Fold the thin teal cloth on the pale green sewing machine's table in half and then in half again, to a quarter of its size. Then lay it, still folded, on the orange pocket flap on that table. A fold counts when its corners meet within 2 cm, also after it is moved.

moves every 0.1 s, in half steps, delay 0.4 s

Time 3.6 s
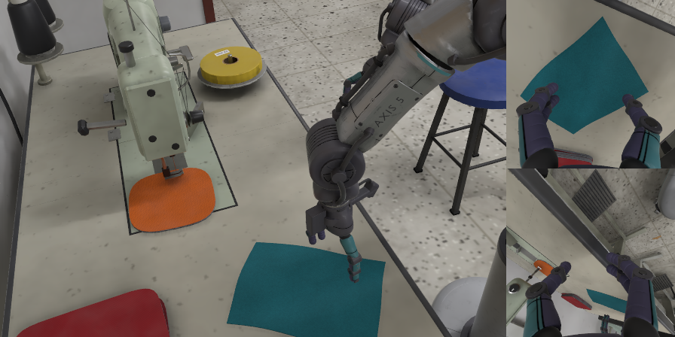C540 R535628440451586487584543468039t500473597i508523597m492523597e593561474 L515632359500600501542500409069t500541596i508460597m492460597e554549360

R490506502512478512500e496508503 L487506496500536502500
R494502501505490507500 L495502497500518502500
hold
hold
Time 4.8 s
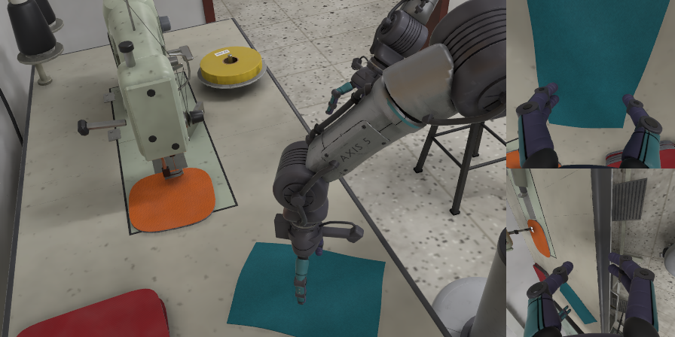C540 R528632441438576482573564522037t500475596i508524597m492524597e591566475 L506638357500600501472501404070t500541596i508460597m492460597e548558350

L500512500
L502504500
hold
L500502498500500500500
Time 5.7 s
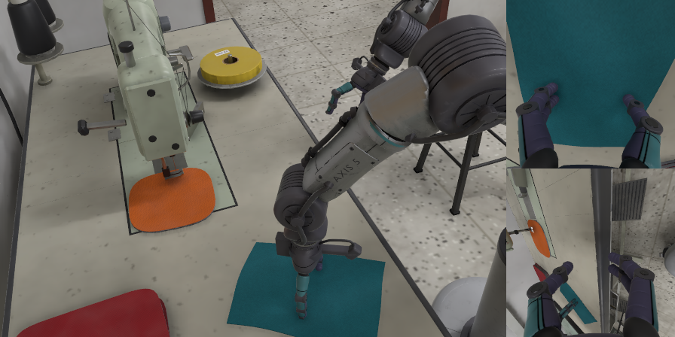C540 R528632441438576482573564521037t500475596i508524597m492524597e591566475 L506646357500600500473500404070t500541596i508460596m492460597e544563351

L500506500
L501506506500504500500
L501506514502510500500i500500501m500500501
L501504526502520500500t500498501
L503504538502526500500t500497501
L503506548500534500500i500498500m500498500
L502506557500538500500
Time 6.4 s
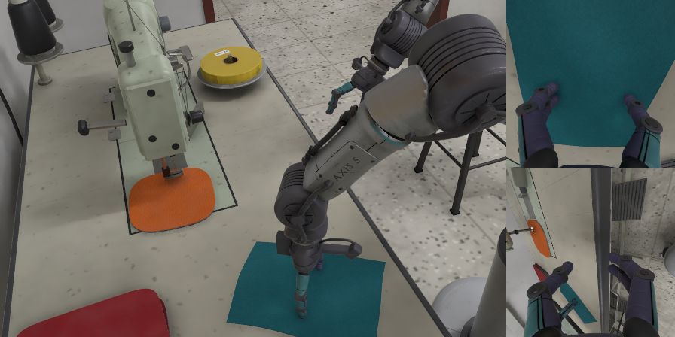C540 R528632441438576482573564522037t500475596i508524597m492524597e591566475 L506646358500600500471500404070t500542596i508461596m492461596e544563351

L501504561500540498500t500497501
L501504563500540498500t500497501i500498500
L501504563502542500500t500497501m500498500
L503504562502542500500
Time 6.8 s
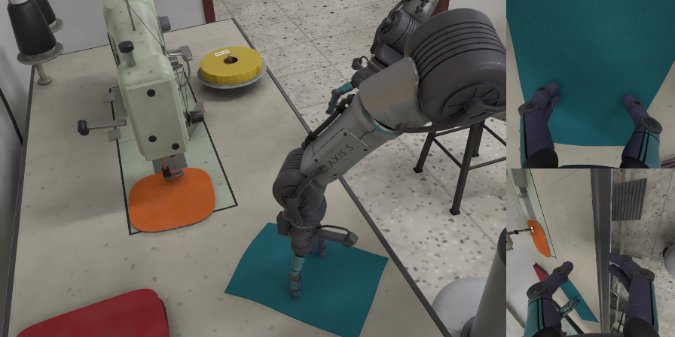C540 R528632441438576482573564521037t500475596i508524597m492524597e591566475 L507646366500600501452501412070t500542596i508461597m492461597e543563354

L503504560500540500500i500498499m500498499
L501504563500540500500
L501504563502542498500t500497500
L503504560502542498500
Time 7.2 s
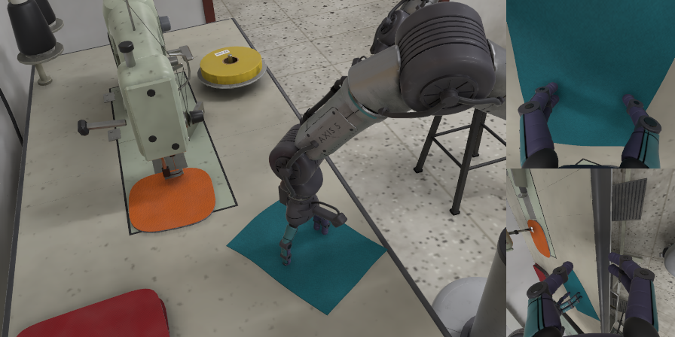C540 R528632441438576482573564521037t500475596i508524597m492524597e591566475 L507646379500600501429501430070t500541596i508460597m492460597e542563360

L508504557500538500500i500501500
L514504554500534500500m500501500
L520504545502526498500
L525504534502518498500
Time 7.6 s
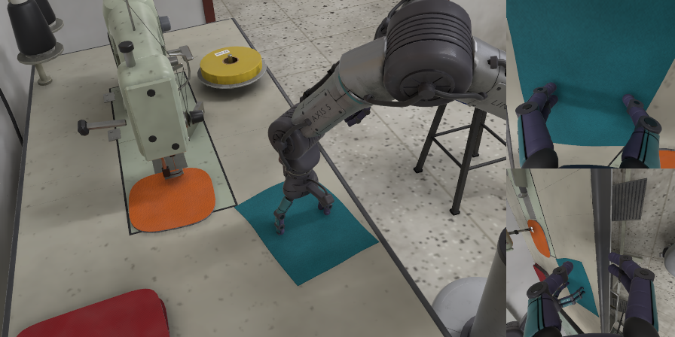C540 R528632441438576482573564522037t500475596i508524597m492524597e591566475 L507646392501600500411501454071t500541596i508458596m492459597e540565367

L524504522500510498500
L521504513i500501501m500501501
hold
Lt500496502
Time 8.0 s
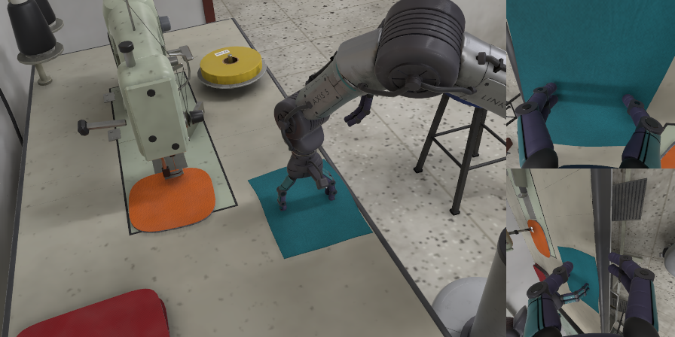C540 R528632441438576482573564522037t500475596i508524597m492524597e591566475 L510646402501600500404501474071t500541596i508459596m492459596e540566373

hold
hold
hold
L504506499
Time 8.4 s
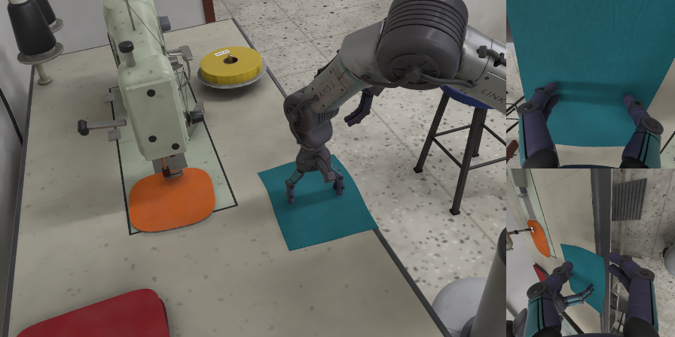C540 R528632441438576482573564522037t500475596i508524597m492524597e591566475 L513646405501600500403501476070t500541596i508460597m492460597e541565375

L504506499500498498500
L504506499500496498500
L504506499502494498500i500500499m500500499
L506506501502492498500t500495500
L506506499500494498500
L504504499500496498500t500494501m500499500
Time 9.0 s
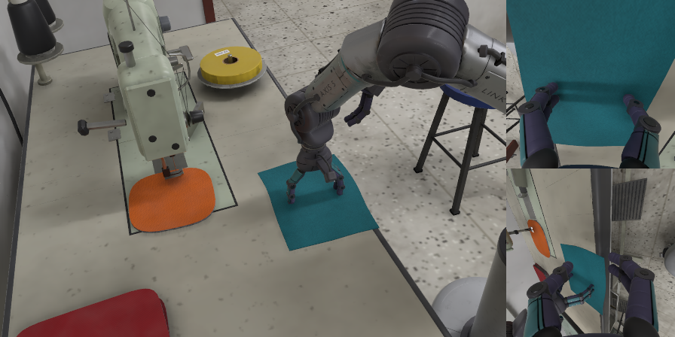C540 R528632441438576482573564521037t500475596i508524597m492524597e591566475 L513646405500600500403500476071t500542596i508460597m492460597e541565375

Lt500494501i500499500
hold
hold
L504500499
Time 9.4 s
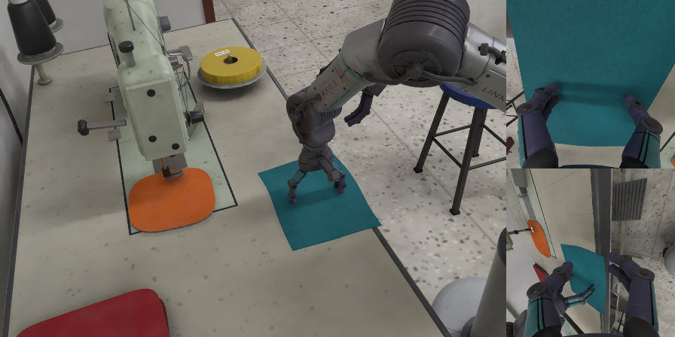C540 R528632441438576482573564521037t500475596i508524597m492524597e591566475 L514646405500600501404500472071t500542596i508460596m492460596e541564376

L504498499t500495501
L502492500498500498500
L502482500498500500500i500503500m500502500
L506472501495500505500t500497499i500506500m500506500
L513468502490500510500t500495499i500510500m500509500
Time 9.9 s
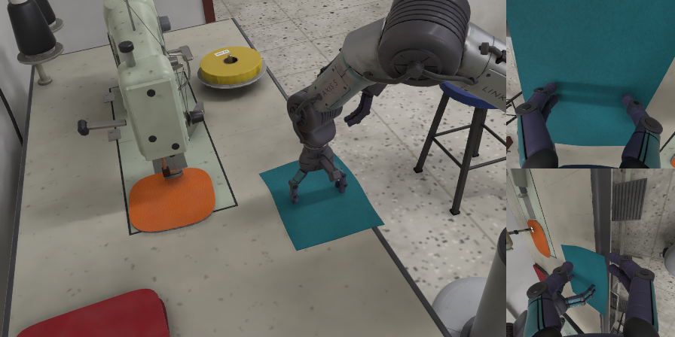C540 R528632441438576482573564522037t500475596i508524597m492524597e591566475 L514646405501600501404501471069t500539596i508459596m492459597e541564376

R502502498 L520466500484500515500t500493499i500511500m500511500
R501504494 L530466495481498520500t500493500m500511500
R500506488 L540474483478498526500t500494500i500506500m500505500
R499510482 L548482471475498531500t500495500i500505500m500505500
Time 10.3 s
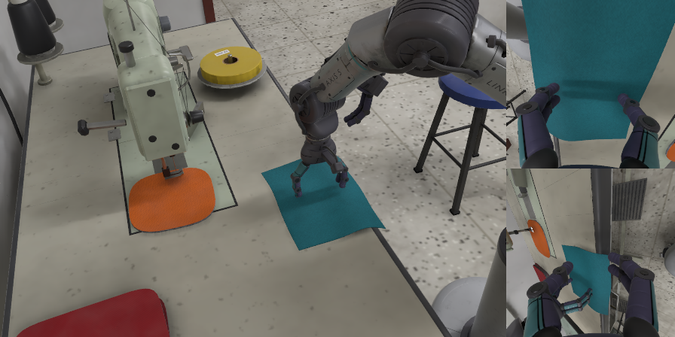C540 R528632441438576482573564522037t500475596i508524597m492524597e591566475 L515642405498600498404498471061t500535596i508463596m492463597e543562376

R500514478 L552490462473496531500t500498501i500507500m500507500
R500516476 L555496457476494533500t500505500i500501500m500501500
R500516476 L552502460477494531500t500502500i500501500m500501500e589502577
R502516475 L547506467481496528500t500498500m500499500e563512558
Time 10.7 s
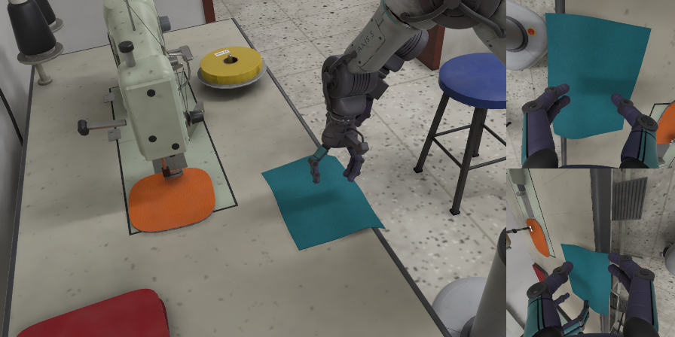C540 R528633439438576482573564522037t500475596i508524597m492524597e590567475 L522636403482597483407478472044t500528596i508473596m492473597e553552384

R500514476 L537512481486498523500t500488498i500507499m500507499e528512531
R500512480 L529516491489498520500t500499500i500500501m500499500e501512516
R499508486 L520518498493498518500t500498500i500500501m500501500e488514510
R501504492 L515516505497500515500t500503501i500497501m500497501e488514510
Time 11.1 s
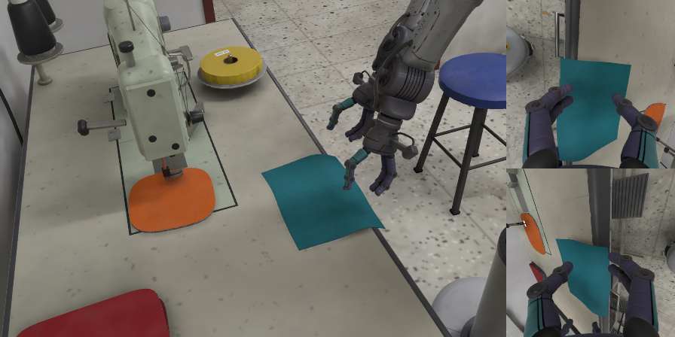C540 R528637434438576482573564521037t500475596i508524597m492524597e587570473 L533635394462586465416452475042t500529596i508476596m492476597e573549400

R499502496 L511512504500500510500t500501500i500498500m500498500e489510508
L507506503e493506505
L504504501500500502500e497504505
R502500500
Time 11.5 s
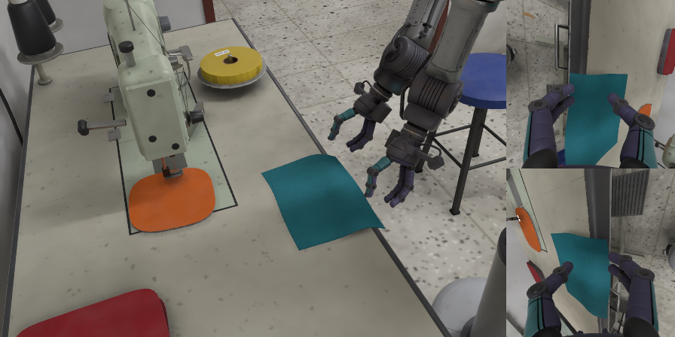C540 R528639430438576482573564521037t500475596i508524597m492524597e585573471 L538638392451577459423439478035t500524596i508477597m492478597e575551405

hold
hold
R500506500 L500506500
R498516502 L500514500e487514506
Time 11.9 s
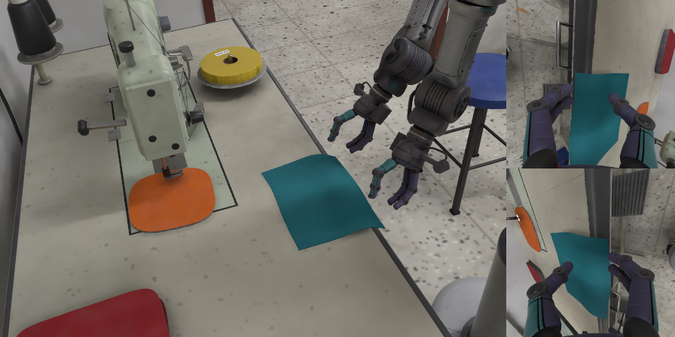C540 R528639430438576482573564521037t500475596i508524597m492524597e585573471 L539640393448575459426437479038t500525596i508476597m492476597e574553407

R496526503 L498526498e475522509
R494534501502498500500 L493532495500498502500e465530508
R488534500 L487532494e458530502
R479528498t500502500i500498500m500498500 L480528491t500498500i500502500m500502500e454526492
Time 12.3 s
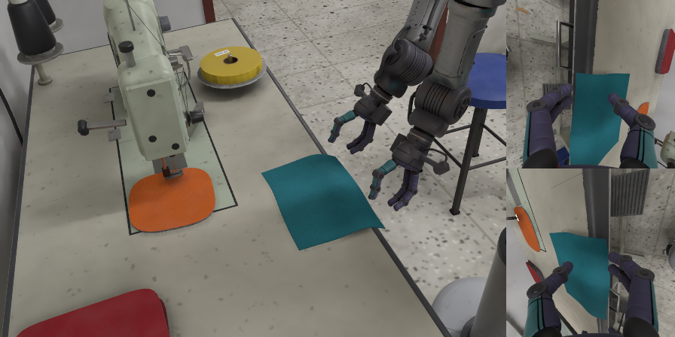C540 R528640430438576482573564522037t500475596i508524597m492524597e585573471 L539640393448575459426437479038t500525596i508476597m492476597e574554407

R475518494t500505500i500495500m500495500 L476516490t500495500i500505500m500505500e461516487
R475506494t500505500 L476504492e470506483
R483498495t500505500i500495500m500495500 L483498495t500495500i500505500m500505500e478498482
R489492496t500506500i500495500m500495500 L491494497t500495500i500505500m500505500e485496482
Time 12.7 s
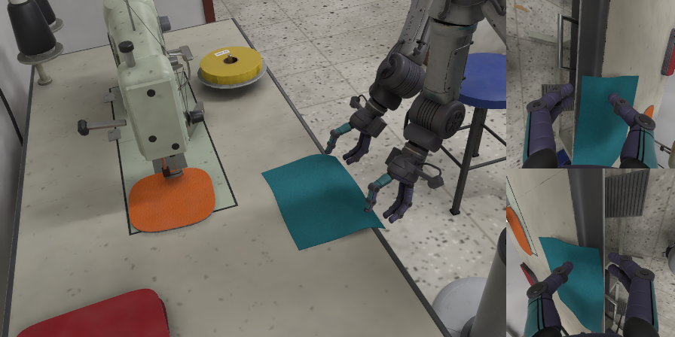C540 R526647431439577482573564523037t500475596i508524597m492524597e582579470 L537647392448574459427436478038t500525596i508476597m492476597e567559409

R498490498t500506500i500495500m500495500 L498490500t500495500i500505500m500502500e489494484
R502490502t500506500i500499500m500499500 L502490500t500495500i500506500m500501500e491492485
R502490502t500506500 L502492500t500495500i500500499e494494487
R502490502t500506500 L504492501t500495500e496494487
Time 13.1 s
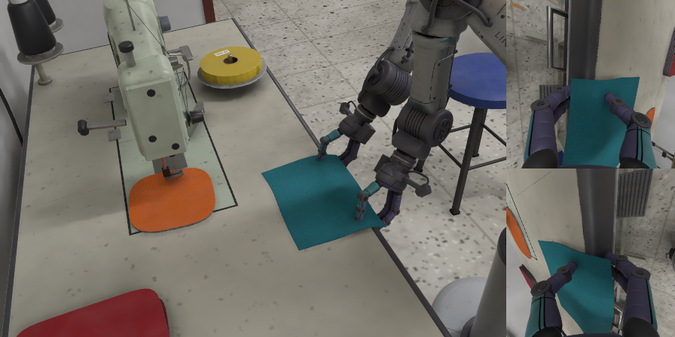C540 R522648429439577482573564523027t500481596i508519597m492519597e580581467 L533648390448575459426436478028t500520596i508481597m492480597e560561405

R504492499t500506500 L504490501t500495500i500499500e498494490
R504492499t500506500 L502492502t500495500i500499500e501494494
Rt500506500 L500494500t500495500
R500496502t500506500 L500494500t500495500
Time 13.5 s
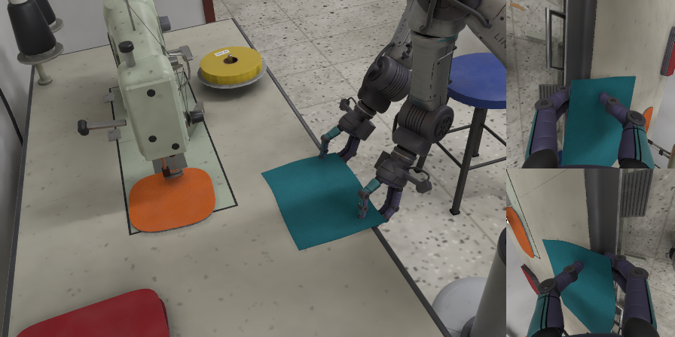C540 R522646430438577482573564523019t500488596i508518597m492518597e581579466 L533646390447574459427436478021t500514596i508484597m492480597e558559402

R500496500t500506500 Lt500495500
R500496500t500506500 L500496500t500495500
R500496500t500502498i500497499m500497499 L500496498t500495500
Rt500506496i500492498m500492498 L500496498t500495500
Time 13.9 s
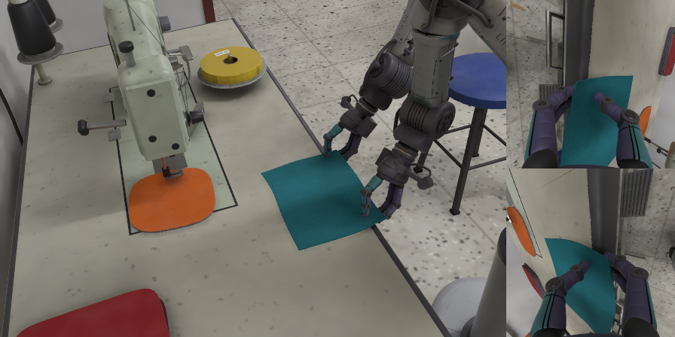C540 R522645430439577482573564523012t500495596i508518597m492518597e581578467 L534645391448574459426436478016t500508596i508483597m492480597e558558400

Rt500502500i500496500m500496500 Lt500495500
R500498498i500496500m500496500 L500498500t500498498i500503499m500504499
Ri500496500m500496500 Lt500494496i500507498m500508498
Ri500494500m500495500 Lt500499500i500502500m500503500
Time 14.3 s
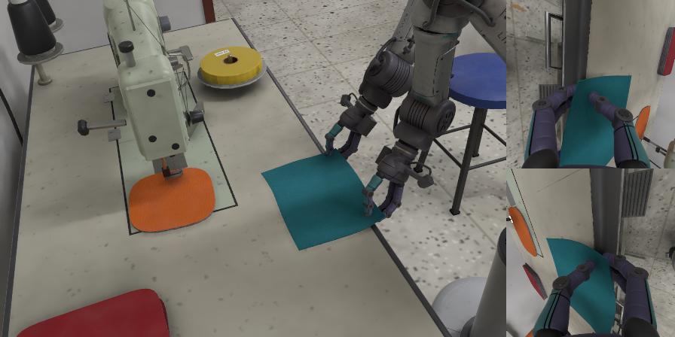C540 R522644430438577482573564523005t500500596i508517597m492517597e582577466 L534644390448575459426436478010t500502596i508482597m492480597e558557400

Rm500494500 Li500503501m500504501
Ri500493499m500494499 Li500503501m500504501
Ri500492499m500492499 Li500504501m500505500
Ri500491499m500492499 Li500505500m500506499
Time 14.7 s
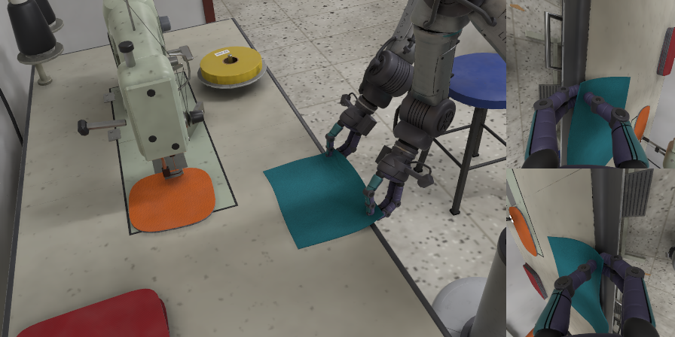C540 R522644429438577482573564523001t500501596i508514597m492514597e582577466 L534644390448575459426436478001t500497594i508486596m492484596e558557400

Rm500492499 Li500506500m500506500
Ri500490498m500491498 Li500507499m500506499
Ri500489498m500490498 Li500507499m500507499
Ri500489498m500490498 Lt500499499i500508499m500508499
Ri500488497m500489498 Li500508499
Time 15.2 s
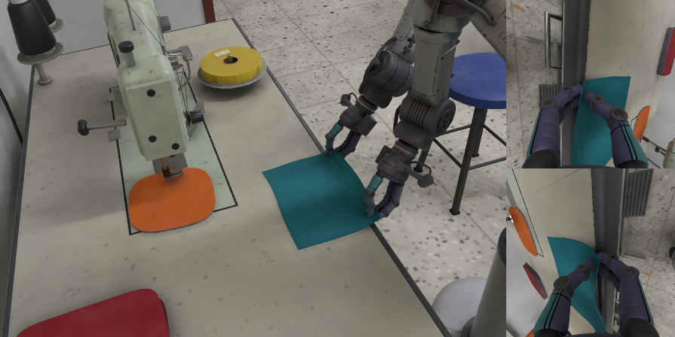C540 R522644429438577482573564523001t500499597i508512599m492511598e582577466 L534644390448575459426436478001t500499596i508487598m492487597e558557400

Ri500493497m500489498 Li500509499m500508499
Rt500510495i500489495m500491496 Li500509498m500509498
Rt500514493i500486494m500488494 Lt500497498i500510498m500509498
Rt500518490i500482492m500485492 Lm500510498
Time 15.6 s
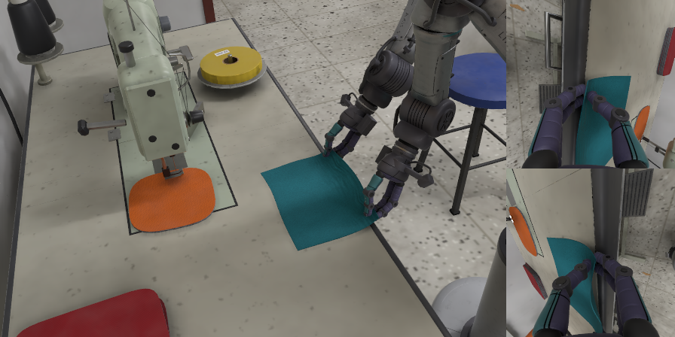C540 R522644429438577482573564523001t500496598i508508600m492508599e582577466 L534644390448574459426436478001t500502597i508491598m492490598e558557400

hold
Ri500483492 Lt500492497i500507497m500506497
Lt500487494i500510495m500509495
R500498500 L500498500t500483492i500514493m500512494
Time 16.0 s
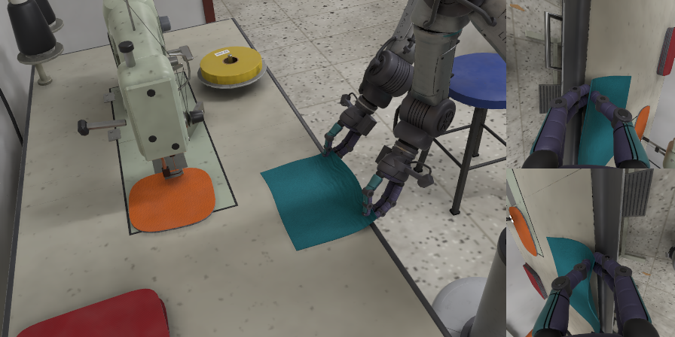C540 R522644429438577482573564523000t500496598i508507600m492507599e582577466 L534644390448575459426436478000t500506598i508495599m492493599e558557400

R500490500500500498500 L500490500t500483491m500513494
R500480500501502496500 L500480500502500498500i500514493
R500462500503502493500 L500462500501502494500
R500446502503500491500 L500448500502502489500
R505432503502500487500e520464507 L506434501504500487500
R511426504503502483500 L511426504505500485500
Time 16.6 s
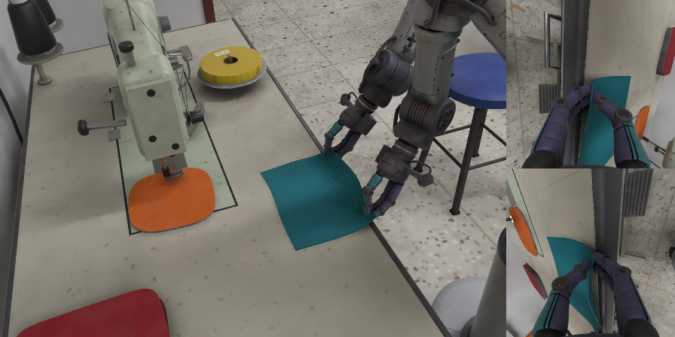C540 R522643430439577482574564523000t500496598i508507599m492508599e582576466 L533643390448574459427436478000t500505598i508496599m492495598e559556399

R521426504505500481500 L520426507505500481500
R527428505506500479500 L528430507504500479500
R532436508506500479500 L532438508506500479500
R532448508505498481500 L532448508507500480500e502494435
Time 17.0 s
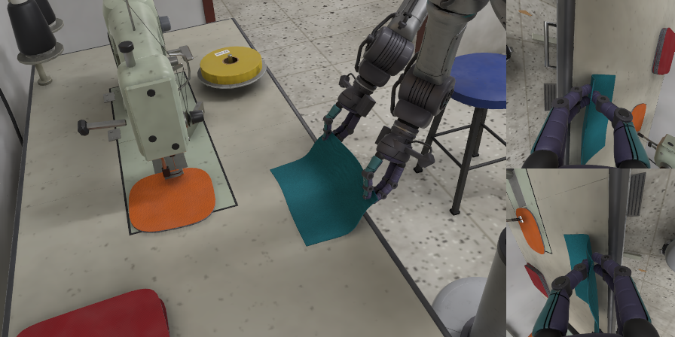C540 R522633430444581484578559523000t500496598i508507599m492508599e585568463 L534633391452579461422441477000t500505598i508496599m492495598e563547389

R528470507503498485500 L528468507503500485500e489502453
R521490506502500489500 L521490504503502491500e486506478
R511514504 L511514504501500496500
R500530500 L500530500
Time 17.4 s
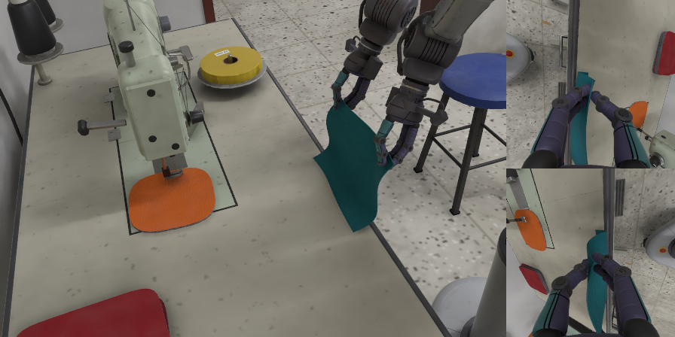C540 R528618431457589487586545525000t500496598i508507599m492508599e589563468 L539618392464586464415454475000t500505598i508496599m492495598e568540372

R485542497500500502500 L485540495498500502500
R470544491499500506500 L470544491499500506500
R455538488499500506500 L455540488497500507500
R446530483499500506500 L444530484497500507500
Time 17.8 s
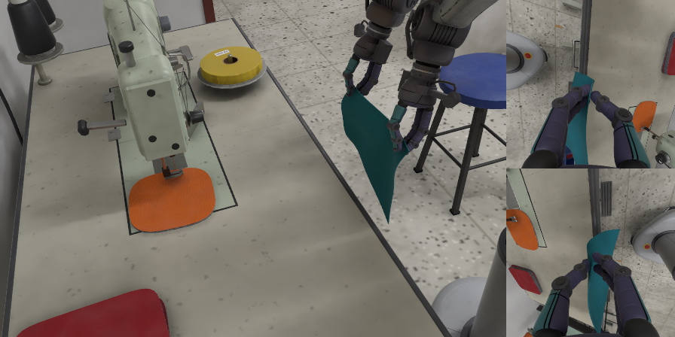C540 R532616433464593489589538526000t500496598i508507599m492508599e590561469 L544616394471590466411462474000t500505598i508496599m492495598e565541368

R442524482497500507500 L440522482499500506500
R438520481497500509500 L440518481499500508500
R438516481498500511500 L440514482498500511500
R440512482496500513500 L440512482496500513500
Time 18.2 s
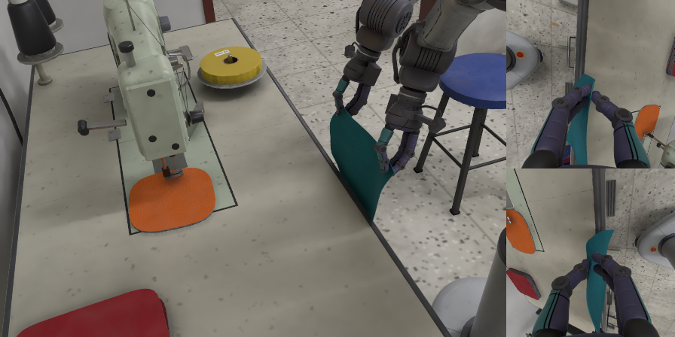C540 R527624431461591488588541526000t500496598i508507599m492508599e586566466 L538624392469588465413459474000t500505598i508496599m492495598e561544372

R442508484495500517500 L440510482495500515500
R444506484494502521500 L442506484493500520500
R444504482492500524500 L447504485492500524500
R450502483492500524500e492558465 L453504486492502526500
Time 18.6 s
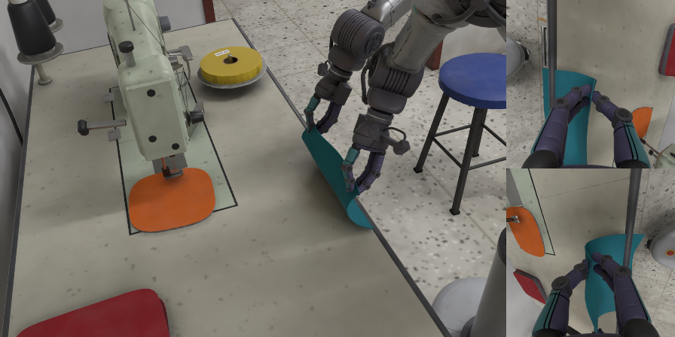C540 R513628427456589487585546525000t500496598i508507599m492508599e580577458 L525628388464586464415453475000t500505598i508496599m492495598e556547373

R466504490495500519500e497552482 L466504490495500519500
R482506499498502513500e500534498 L483506495498500513500
R503506504e498510523 L504506499
R520508507500500500500 L521508504500500500500
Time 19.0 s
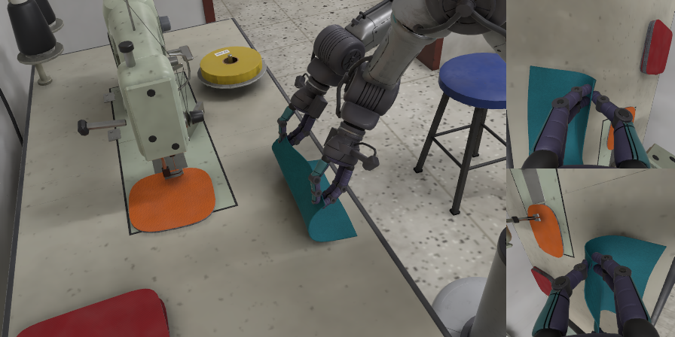C540 R501630423444581483578559523000t500496598i508507599m492508599e577587450 L512630384452578460422441477000t500505598i508496599m492495598e553550377

R530510509500500500500 L530510511
R534514510498500502500 L534516510498500502500
R532518510497500507500 L532518508497500507500
R526518508497500509500 L526516508498500511500
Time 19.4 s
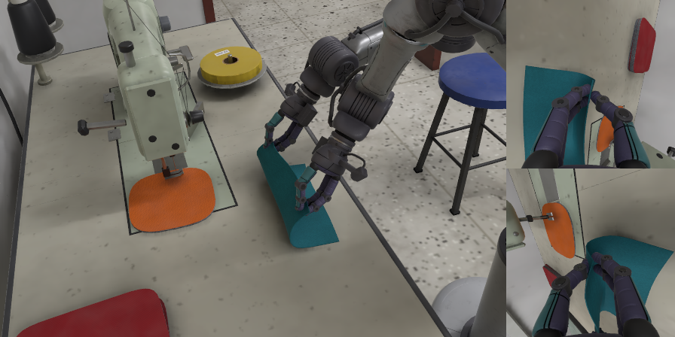C540 R497632422436575481572566521000t500496598i508507599m492508599e576594452 L509631383444572459429433479000t500505598i508496599m492495598e552552380

R519514505497500509500 L517514505497500509500
R513508504497500507500 L511510504497500507500
L507504503
hold
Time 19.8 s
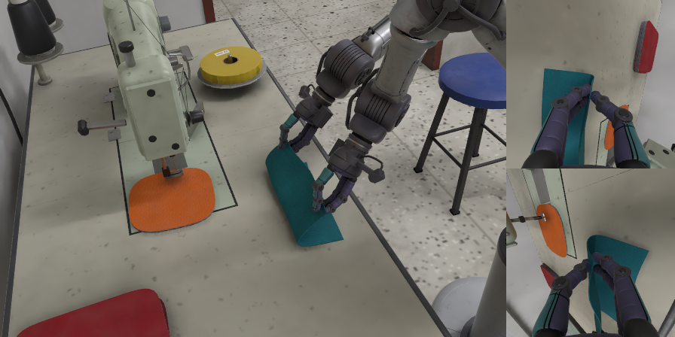C540 R504635424434573481570569520000t500496598i508507599m492508599e578590462 L515635385442570458431431480000t500505598i508496599m492495598e553554386

hold
hold
R504504499 L502502500
R506508501500500502500 L504506501
